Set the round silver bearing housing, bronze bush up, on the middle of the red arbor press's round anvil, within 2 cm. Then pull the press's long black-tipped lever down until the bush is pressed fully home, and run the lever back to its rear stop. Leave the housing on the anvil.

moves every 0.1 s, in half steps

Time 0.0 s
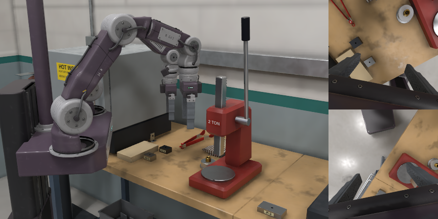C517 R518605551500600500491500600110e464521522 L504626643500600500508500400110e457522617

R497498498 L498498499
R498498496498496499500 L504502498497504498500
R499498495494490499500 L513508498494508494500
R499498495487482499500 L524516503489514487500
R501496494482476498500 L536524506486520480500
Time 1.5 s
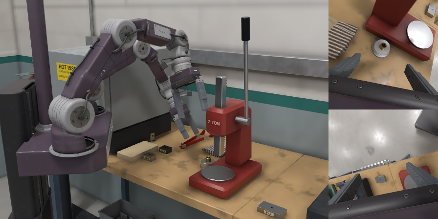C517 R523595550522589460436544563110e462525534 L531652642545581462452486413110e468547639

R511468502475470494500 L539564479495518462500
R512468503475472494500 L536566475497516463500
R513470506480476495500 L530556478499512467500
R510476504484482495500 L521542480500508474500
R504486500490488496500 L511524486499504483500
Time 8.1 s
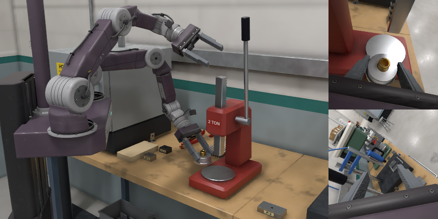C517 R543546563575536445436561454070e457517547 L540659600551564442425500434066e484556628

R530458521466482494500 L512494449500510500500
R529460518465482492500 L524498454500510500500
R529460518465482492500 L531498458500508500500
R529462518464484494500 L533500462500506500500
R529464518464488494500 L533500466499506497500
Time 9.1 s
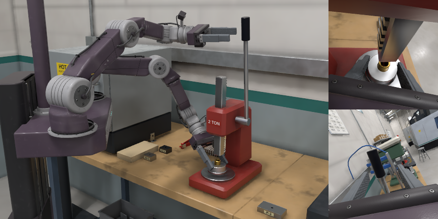C517 R560529574589496454456520412070e462526553 L553662583543564437418500443066e489565616

R512484507479496496500 L499508497
hold
hold
R498498496
hold
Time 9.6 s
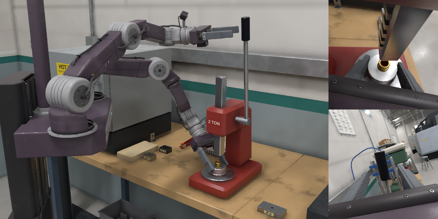C517 R562527576589490456458512410070e464528553 L553664583544564437418500443066e490567616

L497498498
hold
L497500498500500500533
hold
hold
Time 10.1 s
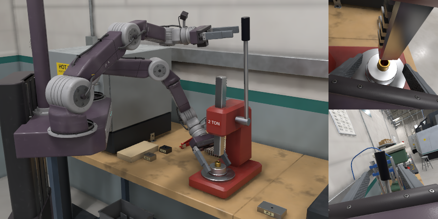C517 R562527576589490456458512410070e464528553 L553664583543564437418500443099e490567616

hold
R505498491 L495494504
R519498484 L487486513
R538498476 L475476529
R550498472 L465468546
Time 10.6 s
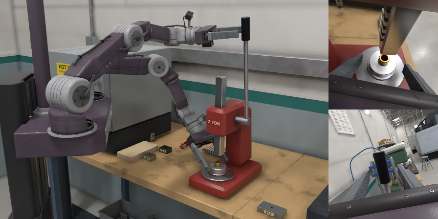C517 R568527573589490456457512410070e466530553 L550661588544564437418500443099e489564619

R551496470 L456462557
R543496475 L449458560499500502500
R528496482499500497460 L445460560495496501500
R511498490498500499460 L445466560491492504500
R499498495500498500460 L453476553490492505500
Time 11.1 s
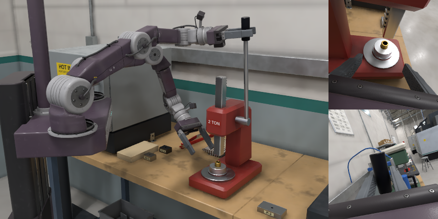C517 R576527569589490456457512410030e472535551 L537652604546562436421496439099e482553631

R495498497500498500466 L467486543491494506500
L480492525495496504500
R498498496500500500500 L490496508
hold
hold
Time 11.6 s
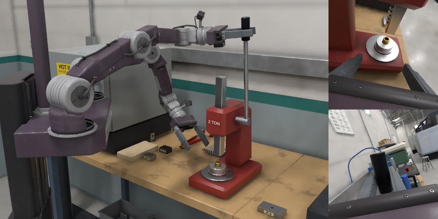C517 R576527569589490456457512410029e472535551 L534651609546561435422493438099e479552636

hold
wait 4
R495498492
hold
hold
hold
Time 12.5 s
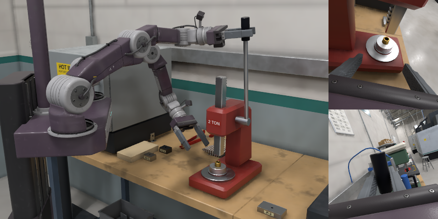C517 R576527569589490456458513410029e472534551 L534651609546561435422493438099e479552636

R484500481505500496500
R469504462511500490500
R450512439518500485500
R437520424523500481500
R430528415526500481500
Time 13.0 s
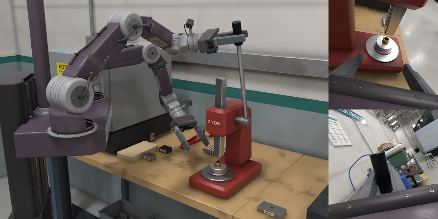C517 R566530556588484456462531413029e466520544 L534651609546561435422493438099e479552636

R428536414527502479500
R430544415527504479500
R432550419527504479500
R433558422529504480500
R437564424529504480500
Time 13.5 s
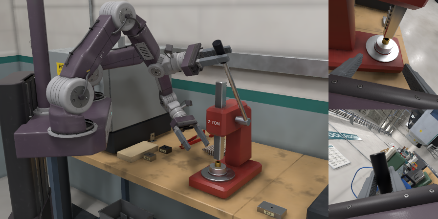C517 R549543536585478451472560425029e461512538 L534651609546561435422492438099e479552636

R439570427527504479500
R443574432527504479500
R449576438527504479500
R453578446526504481500
R461574453522504483500
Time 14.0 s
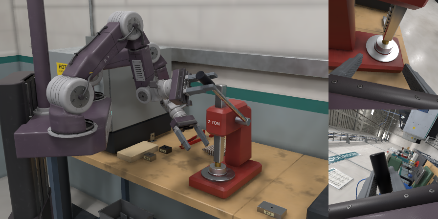C517 R536563522580474445486580442029e466519543 L534651609546561435422493438099e479552636

R466570460519504484500
R470568465518504485500
R470572465521502485500
R472576469521502485500
R476578471521502485500
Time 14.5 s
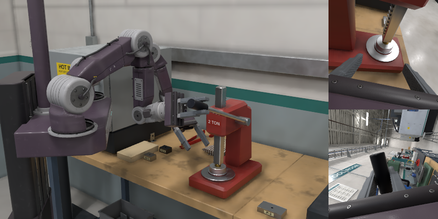C517 R531578515576473440497590456029e473534549 L534651609546561435422493438099e479552636

R478580475519502484500
R481578477518502485500
R484570481517500487500
R488562485515500491500
R490550489512500491500
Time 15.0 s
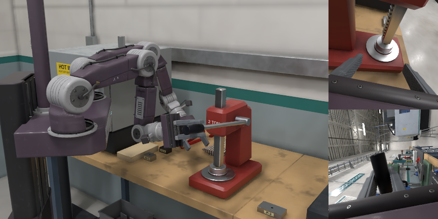C517 R527597510571473435511595472029e477551553 L534651609546561435422493438099e479552636

R492542490510500495500
R494536491508500495500
R494534494508500495500
R494524494
hold
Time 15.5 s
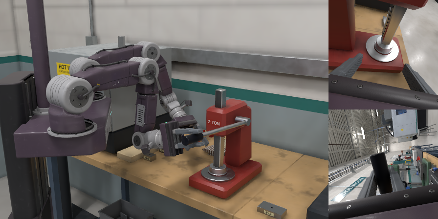C517 R526603510570473434515596477029e478558554 L534651609546561435422493438099e479552636

hold
R498490499497500505500
R502466501491500511500
R507430507481500516500
R512406515476500520500
R518394520472500523500
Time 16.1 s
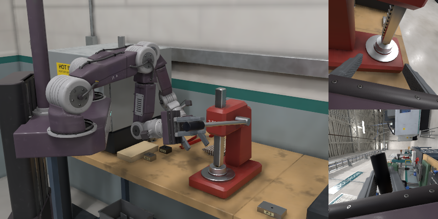C517 R528590512573474437504594466029e476545552 L534651609546561435422493438099e479552636

R524392526472500523500
R529394534470500522500
R533396539470500522500
R538400545470500522500
R542404549470500522500
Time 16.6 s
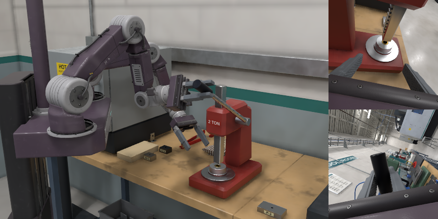C517 R536564521579476443484581443029e467520544 L534651609546561435422493438099e479552636

R547410554470498522500
R552414557470496522500
R556420562470496522500
R558426566470496522500
R560434570469496523500
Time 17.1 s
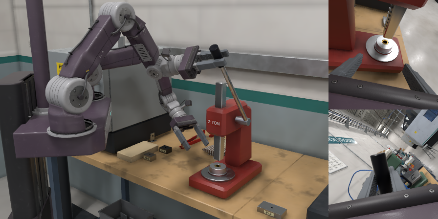C517 R549542537583481448467558426029e461512538 L533651609546561435422493438099e479552636

R564440572469494523500 L499498497
R568448577469494523500
R570454578468494522500
R570464578470494522500
R566472576471492520500
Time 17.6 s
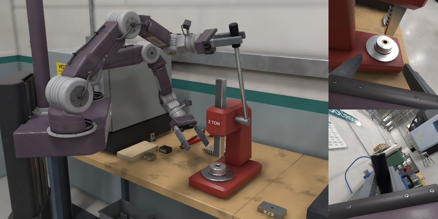C517 R566529557587487452457529415029e466520544 L533651609546561436422493438099e479552636

R554482561476492516500
R541490544482492510500
R530494532486494508500
R521496522489494507500
R513498513
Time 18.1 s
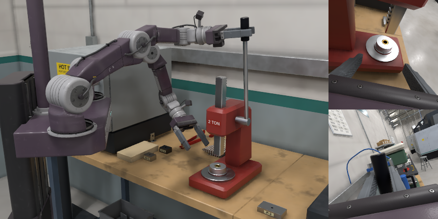C517 R576526568589490455456513411029e472536552 L534651609546561436422493438099e479552636

R507500504
hold
hold
hold
R503502499499498502540
R503502499499498502540
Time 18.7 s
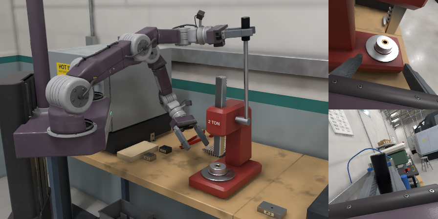C517 R576526569589490455456512411029e473537552 L533651609546561435422493438099e479552636

R503502499497498501540
R499496497497498501521
R497496498
hold
hold
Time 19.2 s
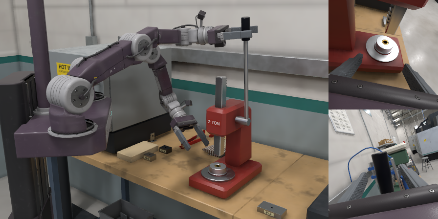C517 R577526569589490456457511410080e473537552 L534651609546561435422493438099e479552636

hold
R488500500
R469500509
R443498521
R417496532
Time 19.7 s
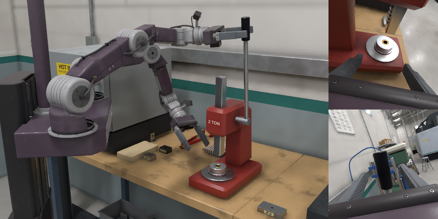C517 R572527572590490457458511410080e469533552 L534651609546561435422492438099e479552636

R403490539
R399482542
R413480536
R435482526
R459488513
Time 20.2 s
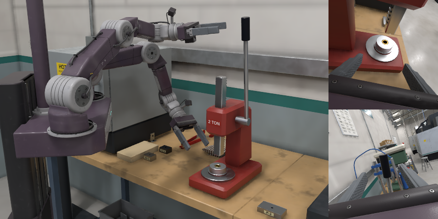C517 R550523582590490457458511410080e457526556 L533651609546561435422493438099e479552636

hold
hold
R498498496
hold
hold
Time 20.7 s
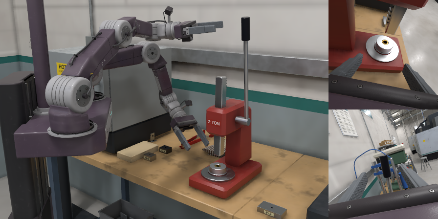C517 R548523583589490456457511410080e456526556 L534651609546561435422493438099e479552636

R495498497
hold
hold
hold
hold
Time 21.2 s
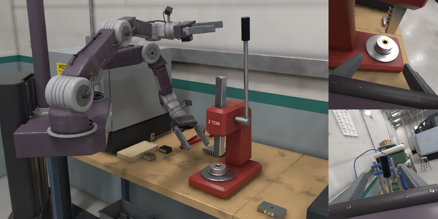C517 R548523583589490456457511410080e456526556 L534651609546561435422493438099e479552636

hold
hold
hold
hold
